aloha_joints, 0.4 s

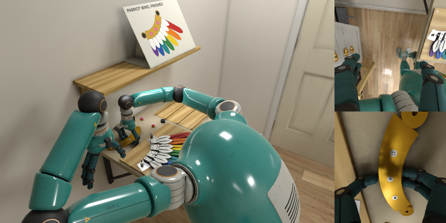R joints 110 45 -64 90 -95 95 -110, 550 -53 -3, 1 2 -100, 100 -3 1, 48, tips 0 -33 130, 12 32 130, -12 32 130. L joints 112 102 -27 129 -43 116 -18, 299 289 235, 0 0 -100, 0 -100 0, 126, tips 0 75 145, 12 -74 147, -12 -74 147. Torso joints 309. Base. Camera -172 605 774, 50 -69 -53, -82 -58 -2
[1.950, 1.779, -0.463, 2.259, -0.759, 2.016, -0.319, 1.00, 0.000, 0.075, 0.145, 0.012, -0.074, 0.147, -0.012, -0.074, 0.147, 1.917, 0.785, -1.123, 1.572, -1.659, 1.660, -1.913, 0.38, 0.000, -0.033, 0.130, 0.012, 0.032, 0.130, -0.012, 0.032, 0.130, 0.309, 0.000, 0.000, 0.000]

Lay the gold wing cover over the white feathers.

[1.950, 1.779, -0.463, 2.259, -0.759, 2.016, -0.319, 1.00, 0.000, 0.075, 0.145, 0.012, -0.074, 0.147, -0.012, -0.074, 0.147, 1.918, 0.786, -1.122, 1.573, -1.658, 1.662, -1.913, 0.23, 0.000, -0.028, 0.129, 0.012, 0.027, 0.130, -0.012, 0.028, 0.130, 0.309, 0.000, 0.000, 0.000]
